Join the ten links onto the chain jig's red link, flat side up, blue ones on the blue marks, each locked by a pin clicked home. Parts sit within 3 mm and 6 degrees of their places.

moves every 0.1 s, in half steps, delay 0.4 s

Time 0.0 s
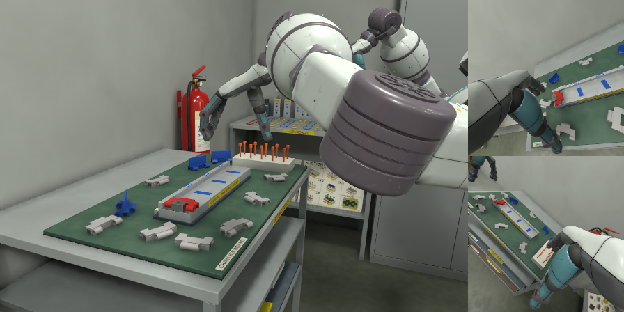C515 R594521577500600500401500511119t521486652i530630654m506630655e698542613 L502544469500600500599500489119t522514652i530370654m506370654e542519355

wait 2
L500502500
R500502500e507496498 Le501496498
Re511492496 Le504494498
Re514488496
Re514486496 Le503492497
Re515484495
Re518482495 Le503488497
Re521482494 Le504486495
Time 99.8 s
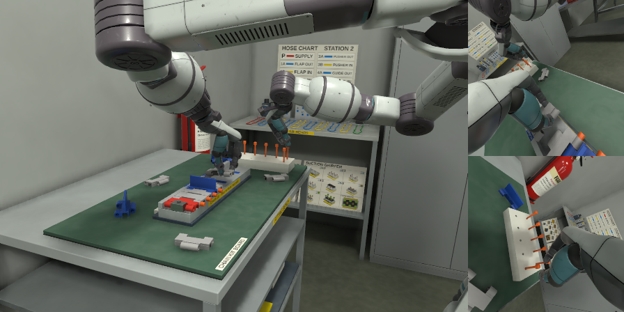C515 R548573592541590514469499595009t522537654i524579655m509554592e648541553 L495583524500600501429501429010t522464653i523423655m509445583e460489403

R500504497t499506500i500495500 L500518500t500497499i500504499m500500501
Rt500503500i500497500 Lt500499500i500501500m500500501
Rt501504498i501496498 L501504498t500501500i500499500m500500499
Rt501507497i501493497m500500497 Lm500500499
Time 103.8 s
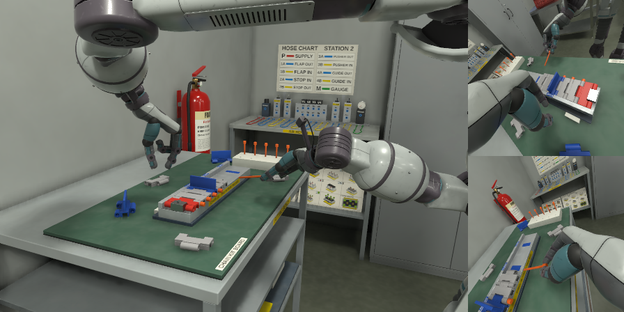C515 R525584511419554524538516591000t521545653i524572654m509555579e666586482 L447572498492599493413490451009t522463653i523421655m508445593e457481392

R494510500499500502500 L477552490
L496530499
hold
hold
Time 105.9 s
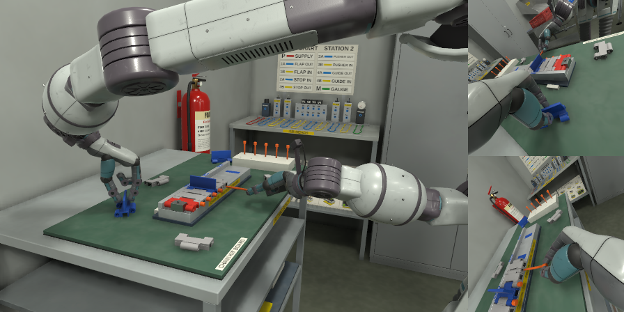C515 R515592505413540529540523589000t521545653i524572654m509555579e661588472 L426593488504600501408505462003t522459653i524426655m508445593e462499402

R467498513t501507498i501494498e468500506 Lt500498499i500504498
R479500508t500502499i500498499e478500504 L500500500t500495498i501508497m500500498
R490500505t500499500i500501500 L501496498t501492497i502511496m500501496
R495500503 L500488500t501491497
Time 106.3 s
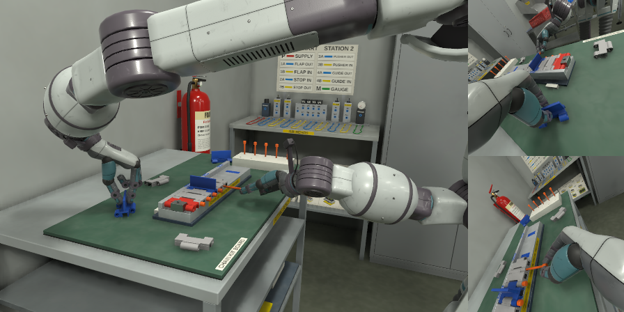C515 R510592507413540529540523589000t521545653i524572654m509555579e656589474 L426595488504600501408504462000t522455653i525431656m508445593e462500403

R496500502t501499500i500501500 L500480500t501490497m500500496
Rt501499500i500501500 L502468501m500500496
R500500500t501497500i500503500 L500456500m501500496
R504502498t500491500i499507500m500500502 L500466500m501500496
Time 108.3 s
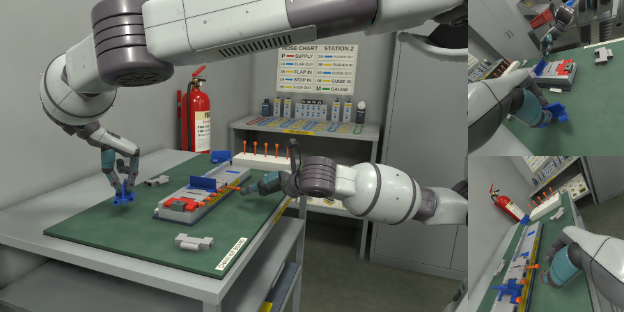C515 R512592505413540528539523589012t521535653i523581654m509554592e658589473 L426586488504600501408504462000t521454653i525433655m509445579e460495399

R466498515
R456498517i500501501
R453502517e460498513
R456500517e463498515 L497504500
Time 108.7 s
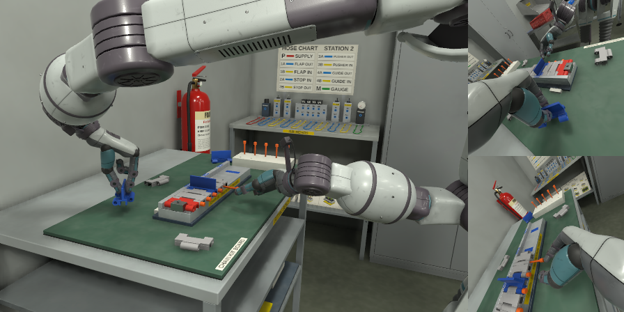C515 R508591502413541525537523590012t521535653i523581654m508554593e654589473 L426586488504600501408504462000t521454653i525433655m509445579e460495399

R464500516e470498513
R474500512 Lt502491497m500499499
hold
R482500505
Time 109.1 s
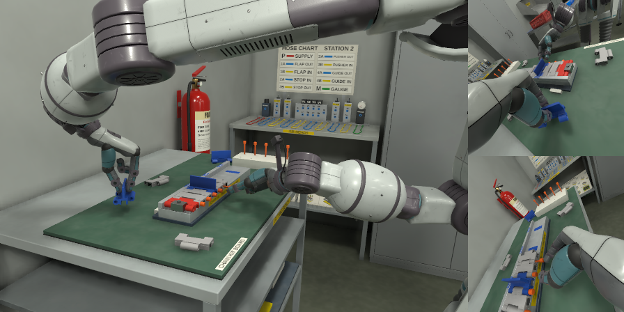C515 R502591504413541526537524590012t521535653i523581655m508554593e648589474 L426586488504600501408504462000t521454653i525433655m509445579e460495399

Ri500502501
hold
hold
hold
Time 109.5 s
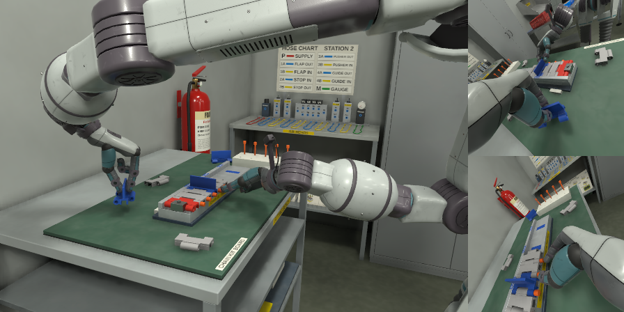C515 R498591506413542526538523590012t521535653i523580654m508554593e645589474 L427586488504600501408504462000t522454653i525433655m509444579e460495399

L496506502
Ri500502501 L493508502
hold
R483500507502496501500
Ri500503501
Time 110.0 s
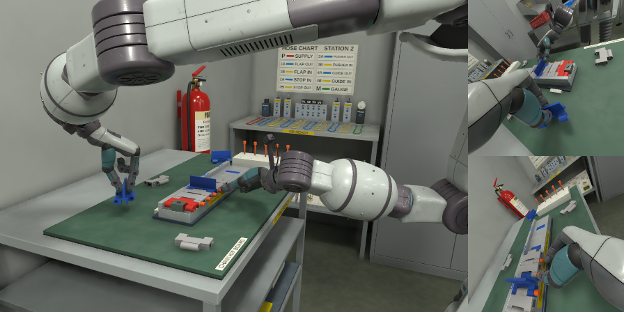C515 R498590506413542526538524589012t521535653i523580655m508554593e644589474 L427586488504600501408504462000t522454653i525433655m509444579e460495399

L499502502
R497502500 L503482505500498500500
R517500493t500501500i500500501 L511454509500492500500e490466475
R536488502501492490500t500502500i500497499 L530440524500484500500e488458463
R546466517503488479500i500497499 L558442537500478500500e489462458
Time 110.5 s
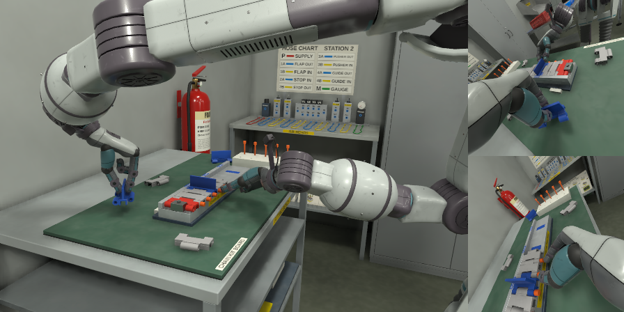C515 R498590506413542526538523589012t521535653i523580655m508554593e644589474 L426586488504600501408504462000t522454653i525433655m509444579e460495400

R538460541502486470500 L577456549500474500500e490476462
R522464562502484467500 L582464556501472498500e492478469
R511472579502484464500 L583478560501472498500e496484480
R506478585502484464500 L583486560501472498500e496486489
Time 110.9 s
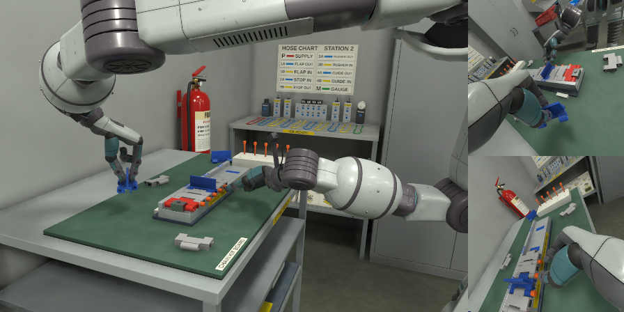C515 R503589506414546524536521591010t521536653i523579655m508554593e648588475 L430578491503600501411504455000t522454653i525433655m509444579e459490395

R503476588503484466500 L585484558501474498500e498484496
R504478589502484464500 L586484557503474500500e497484503
R503476593502484464500 L587482558503474500500e499480510
R500478594502484464500 L587486558501474498500e500478518
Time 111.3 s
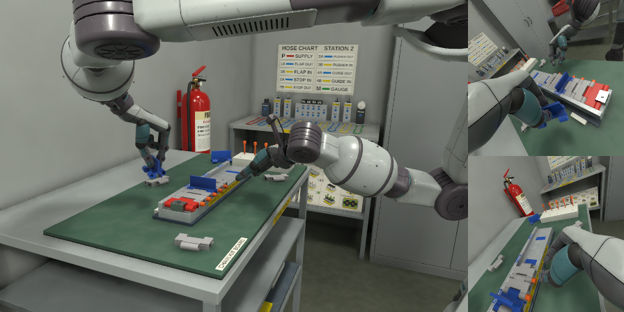C515 R508583519425564516530511595009t521537653i523579655m508554593e648585489 L447571503503600501421503438000t522454653i525433655m509444579e457485390

R499480595503484466500 L585486561503474500500e502472525
R499482595502484464500 L586490560503472500500e502468534
R499480598502484464500 L586490560503472500500e504460544
R501480596502484464500 L587498558501472498500e508454555
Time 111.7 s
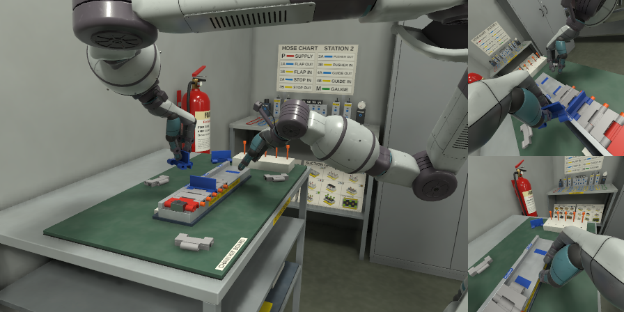C515 R509579537442581510521503598009t521537653i523579655m508554593e643579506 L464568515502600501434503425000t522454653i525433655m509444579e457481391

R501482596503484466500 L580522551501474498500
R499480595503484466500 L568546541503476500500
R498484594503484466500 L544558523502484501500
R498482594503484466500e467438559 L520552507e506504529
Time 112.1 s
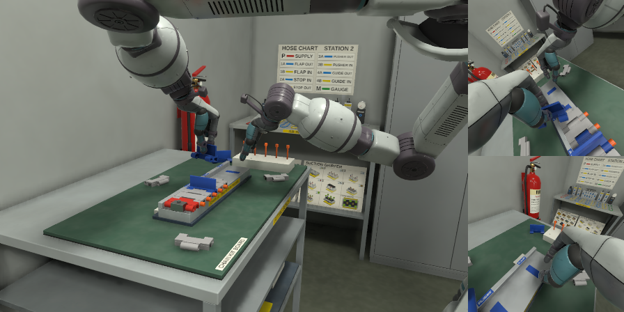C515 R509576557463593506510497599009t521537653i523579655m508554593e636569523 L481566527502600502450503413000t522454653i525433655m509444579e457474398

R498482594503484466500e467436556 L500530500e504508511
R497482591502484467500e465436549
R499486589502484467500e464438541 Lt503491498
R499488589505484467500e463440536
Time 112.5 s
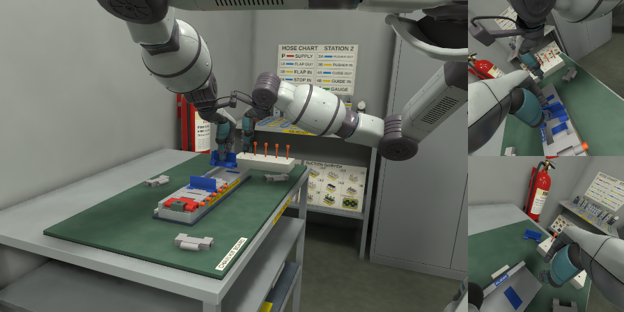C515 R510573577487599506498494600009t521537653i523579655m508554593e629557536 L493575534502600502463503407000t522454653i525433655m509444579e460469410

R499492587505484467500
R497494582503484466500
R496498577503484466500 L500500500
R496504571504484469500
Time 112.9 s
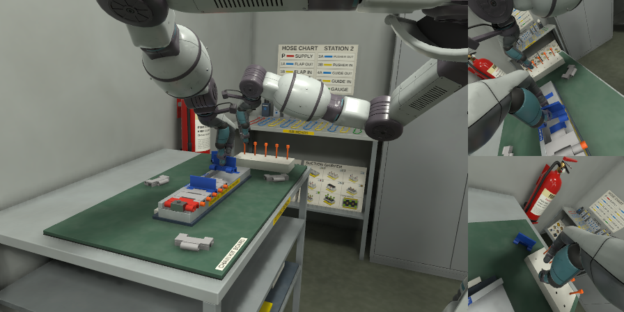C515 R510570596511599507485495599009t521537653i523579655m508554593e621544546 L493578534501600503463503407000t522454653i525433655m509444579e460470412

R499518555503490479500
R503526540504494490500 L500498500
R501524520
hold
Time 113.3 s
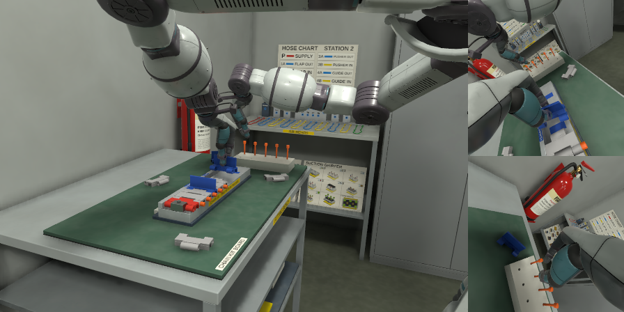C515 R511569611532594511474498597009t521537653i523579655m508554593e612532551 L493578534501600503463503407000t522454653i525433655m509444579e460470412

hold
hold
hold
hold
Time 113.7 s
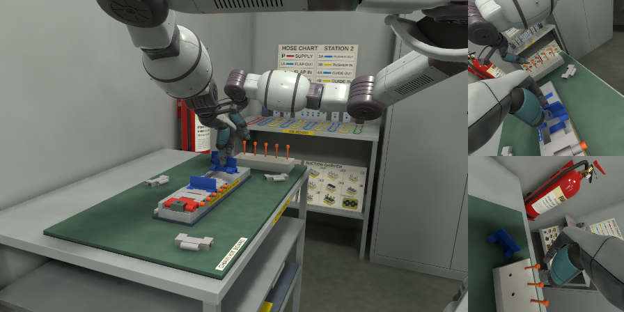C515 R511573621542590514469500595009t521537653i523579655m508554593e607528552 L493578534501600503463503407000t522454653i525433655m509444579e460470412

hold
L503496500
hold
hold
hold
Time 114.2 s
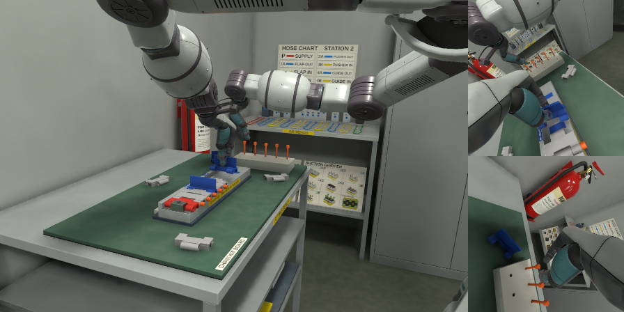C515 R511573620541590514469499595009t521537653i523579655m508554593e607528552 L493578534501600503463503407000t522454653i525433655m509444579e460470412

hold
R498500499
R498500496 L498498496 B501499499
R497500492 L498498490 B502498499
R495500488 L498500487500498500500 B503497498
R492500485500498500500 L498502485 B504496497
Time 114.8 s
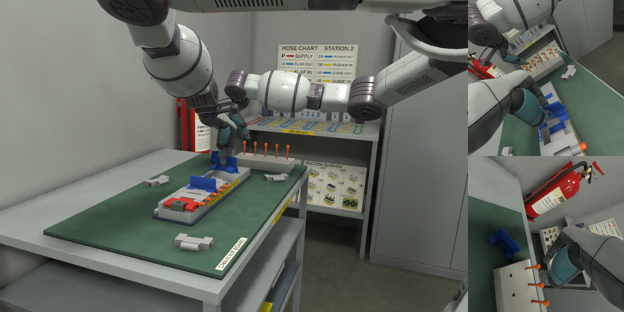C515 R511573620541590514469499595009t521537653i523579655m508554593e607528552 L494578534501600503463503407000t522454653i525433655m509444579e460469412

R492500482 L496500480500498500500 B506495496
R490502478 L494498476 B507495496
R488502474498498499500 L493498472500498500500 B508494495
R485500468 L491502468e494490473 B508493495
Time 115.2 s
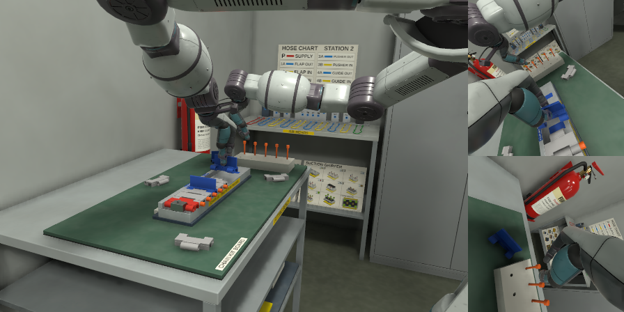C515 R511573620541590514469499595009t521537653i523579655m508554593e607529552 L494578534502600503463503407000t522454653i525433655m509444579e460469412

R484498467500498500500 L493500465498498499500e494488473 B509492494
R484500464500498500500e495502496 L493500462498496499500e494488468 B510492494
R485500463500496500500 L493500459e493490465 B511491493
R482498460 L489500458500498500500 B512490492
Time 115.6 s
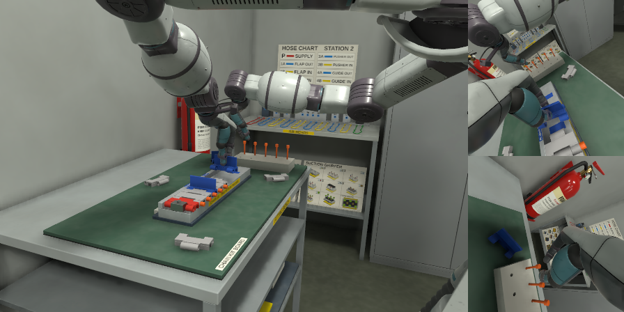C515 R511573620541590514469499595009t521537653i523579655m508554593e608530555 L493578534501600503463504407000t522454653i525433655m509444579e458468413

R480500456498498499500 L489500455500498500500 B513490492
R479502455498496499500 L490502454500496500500 B513490492
R479500455 L490500451 B513489492
R480500453500496500500 L488500450498496499500 B513489491
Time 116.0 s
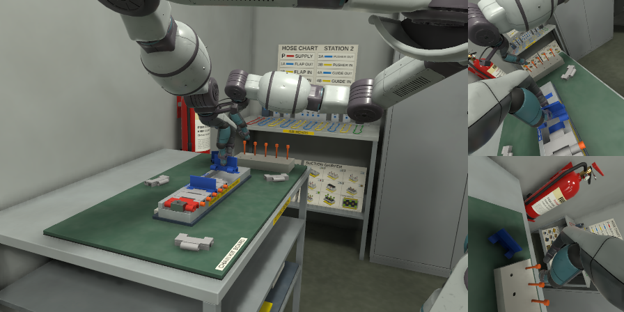C515 R511573620541590515469499595009t521537653i523579655m508554593e609531559 L493578534502600503463504407000t522454653i525433655m509444579e456465414

R481500452 L491498450e496488456 B513489491
R478500452500496500500 L491500452500496500500e496488456 B514489491
R477500450 L490500451e496492454 B514489491
R478502452498498499500 L490502451498496499500 B514489491
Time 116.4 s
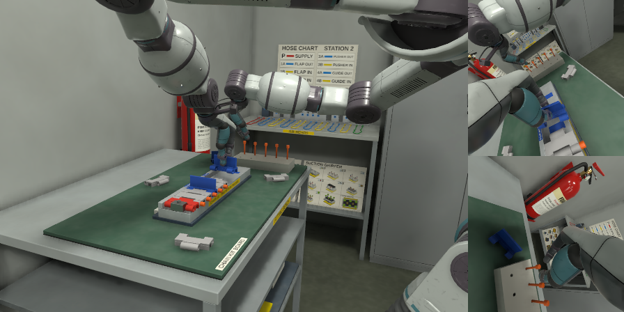C515 R511573620541590514469499595009t521537653i523579655m508554593e609533564 L493578534502600504463504407000t522454653i525433655m509444579e454464416

R479500455498496499500 L487500451497496500500 B513489492
R479496455 L490498451499496502500 B513489492
R481500454500496500500 L493498454 B512490492
R482500457e488502492 L491500455500498500500 B512490492
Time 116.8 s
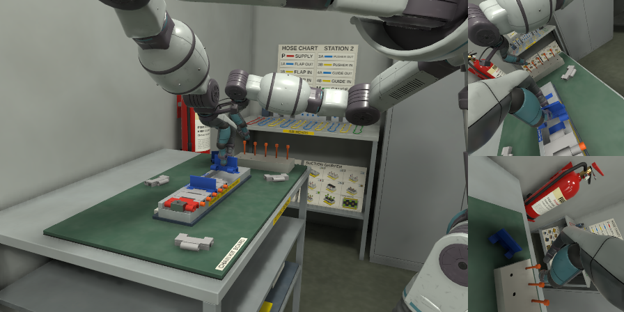C515 R511573620541590514469499595009t521537653i523579655m508554593e610535569 L493578534502600504463504407000t522454653i525433655m509444579e452462417

R483500461500498500500 L490500460498498499500 B511491493
R482500463500498500500 L492500461498496499500 B511491493
R484502464 L492502464 B510492493
R487500467498498499500 L493500465500498500500 B509493494
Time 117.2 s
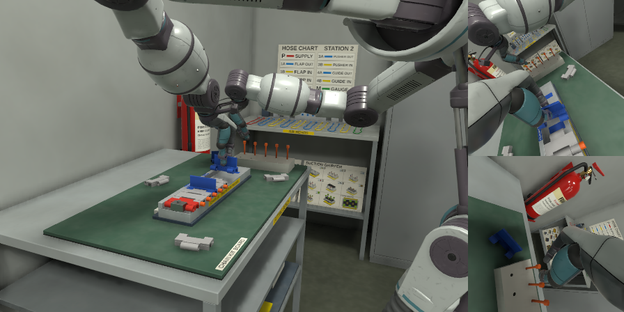C515 R511573620541590515468499595009t521537653i523579655m508554593e610538573 L493578534501600503463503407000t522454653i525433655m509444579e451462418

R488498471 L494498471500498500500 B508493495
R488500474500498500500 L495500472e501498472 B508494496
R490500478 L496500478500498500500e501498477 B507495496
R492500482500498500500 L495500482e502498480 B505496496
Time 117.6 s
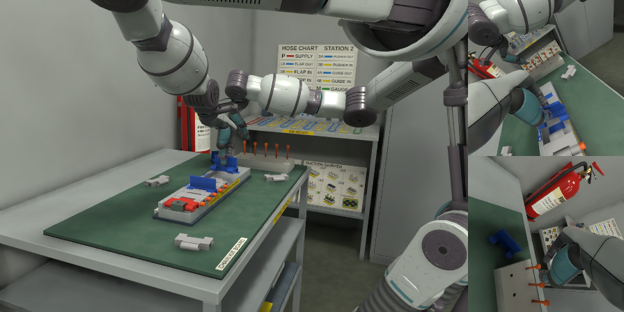C515 R511573620541590514469499595009t521537653i523579655m508554593e611538577 L493578534502600503463503407000t522454653i525433655m509444579e451463418

R493498486 L495500485 B504497497
R496498489 L499500489 B503498498
R498500493 L500498494
L500498497
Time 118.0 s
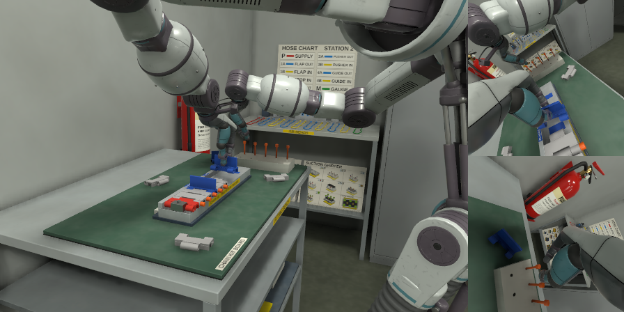C515 R511573620541590514469499595009t521537653i523579655m508554593e611540580 L493578534502600503464504407000t522454653i525433655m509444579e451463417

hold
Lt501491497
L500500500
hold
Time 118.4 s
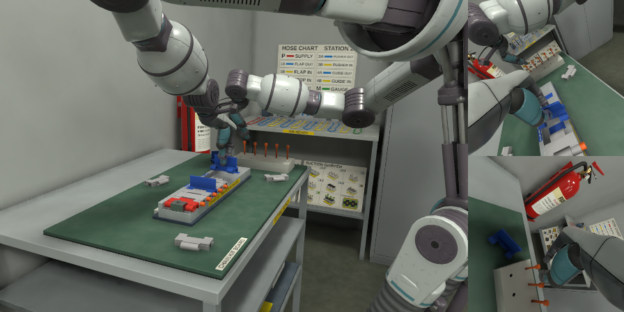C515 R511573620541590514469499595009t521537653i523579655m508554593e611540581 L493578534502600503463503407000t522454653i525433655m509444579e451463418

hold
hold
R500520503 L500510503
R502538504t500501500i500498500 L498522506e499524504
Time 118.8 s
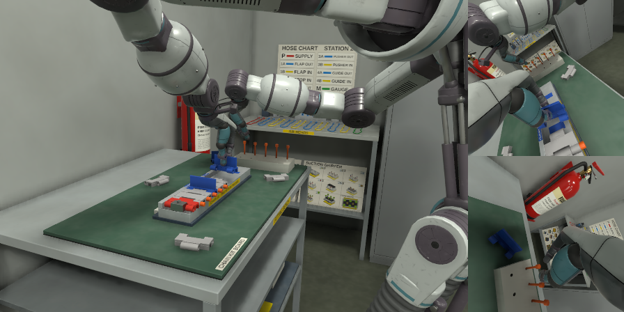C515 R511573620541590514469499595009t521537653i523579655m508554593e610540580 L493578534502600503463503407000t522454653i525433655m509444579e451463417

R500538503t500504500i501495500 L497534503e498538499
R499520502 L495534496e499542489
Rt500504500i501495500 L495524490e502532483
Rt500504500i500495500 L492514488t502493498i501507498e503524479
Rt500504500i500495500 L488502495502498501500t500498499i500502499e503516481
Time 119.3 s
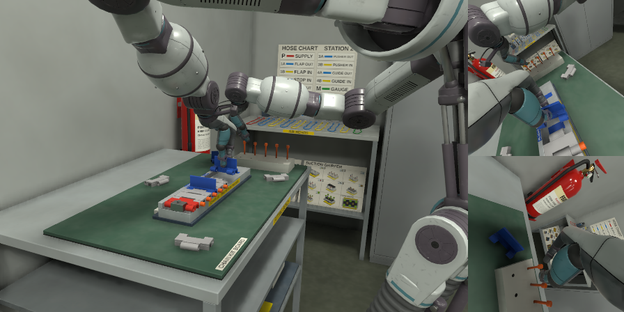C515 R511576620541590514469499595009t521537653i523579655m508554593e611541579 L493579534502600503463503407000t522454653i525433655m509444579e451465418

Rt500504500i501495500 L490504499500496500500t500501500i500499500e502516486
Rt500502499i500497499 L492502501500494500500e501516487
Rt501505498i501494498m500500498 Lt500501500i500499500e502512486
R500500500t501509497i501491496m500499496 L498500499500496500500t500501500
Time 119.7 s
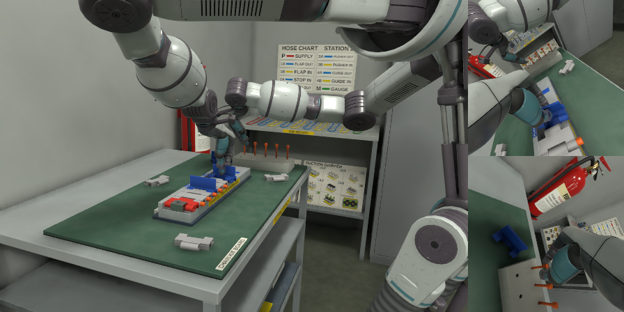C515 R511579621541590514469499595002t522542653i524573655m508554593e611542579 L492585533502600503463503407000t522454653i525433655m509444579e451472415

R500490500 L497498497500494500500t500503500i499497500
R501484498t501510497m500500496 L489500488500492500500t500507500i499492499m500501504
R500468500m500500496 L479502479500488500500t500507500i499490499m500502508
R499442502t501509498i501492498m500500496 L474500478500486500500t500505500i499493499m500500507
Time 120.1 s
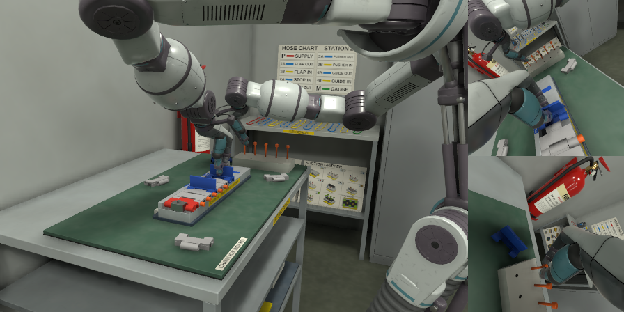C515 R511580621541590514469499595000t521542653i524571655m508554593e611542579 L490586533502600503466503406000t522456653i525431656m509444579e451475413

R501430496500502500500m500500496 L480500480500488500500t500501500i499497500m500503506
R510438480499506513500 L488500489502492501500m500502505
R520458459499512526500m500500496e533522499 Lm499500506
R524482439498516533500e542544486 L502494504
